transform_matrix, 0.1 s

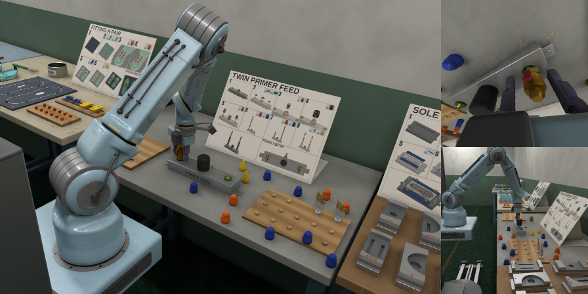R 495 67 59, 0 0 -100, 34 94 0, 50. Base. Camera -342 -562 662, 76 45 -47, 54 -84 7
matrix: -0.941 0.337 0.000 0.495 0.337 0.941 -0.004 0.067 -0.001 -0.004 -1.000 0.059; gripper: 0.050
base: 0.000 0.000 0.000

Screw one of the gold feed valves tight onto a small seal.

matrix: -0.984 0.181 0.001 0.499 0.181 0.984 -0.004 0.070 -0.001 -0.003 -1.000 0.059; gripper: 0.040
